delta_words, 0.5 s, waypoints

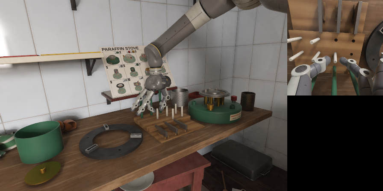R 53 271 766, 0 100 0, -88 0 -48, 24, tips 0 -25 176, 30 122 159, 0 22 178, -30 124 157. Base. Camera 355, -2 25 97, 100 6 0

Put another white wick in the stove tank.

R down 2 tipaway 0 close 10t500505500i500503498m500494500r500500500 B500500500
